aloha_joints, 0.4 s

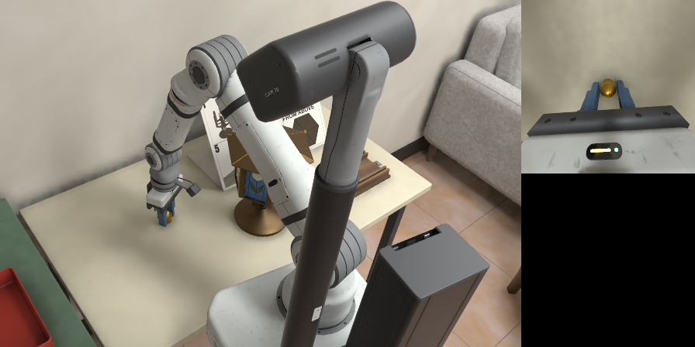R joints -19 46 111 0 23 -22, 526 158 753, 0 0 -100, -65 76 0, 30. Torso joints 479. Base. Camera -428 477 1826, 63 -40 -67, -47 -88 8
[-0.327, 0.796, 1.942, 0.003, 0.407, -0.382, 0.27, 0.479, 0.000, 0.000, 0.000]

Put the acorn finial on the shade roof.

[-0.326, 0.786, 1.945, 0.003, 0.415, -0.383, 0.20, 0.479, 0.000, 0.000, -0.001]
